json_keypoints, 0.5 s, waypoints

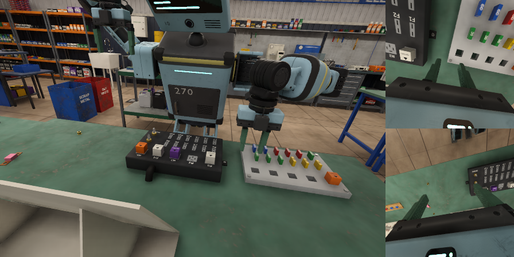R 350 -253 335, 0 0 -100, 0 100 0, 110. L 513 240 105, 0 0 -100, 0 100 0, 42. Base. Camera 969 126 371, -89 -12 -44, -17 98 6
{"right": {"points": [350.2, -253.1, 454.7, 350.2, -318.0, 334.7, 350.2, -188.0, 334.8]}, "left": {"points": [512.5, 241.0, 225.0, 512.9, 271.4, 104.9, 512.7, 209.6, 105.1]}, "base": [0.0, 0.0, 0.000]}

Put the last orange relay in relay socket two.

{"right": {"points": [350.2, -253.1, 454.8, 350.2, -318.1, 334.8, 350.2, -188.1, 334.8]}, "left": {"points": [504.6, 434.2, 222.9, 504.7, 465.0, 102.9, 504.6, 403.2, 102.9]}, "base": [-0.2, 0.2, 0.000]}
